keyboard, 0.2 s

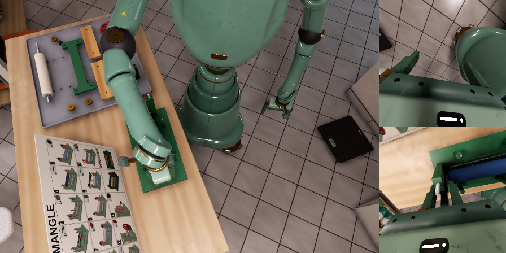R -85 790 208, 0 100 1, -31 -1 95, 30. L 464 1244 648, 0 100 -1, -99 0 17, 110. Base. Camera 1765, 1 91 42, 100 -1 0

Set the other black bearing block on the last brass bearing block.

R> r23
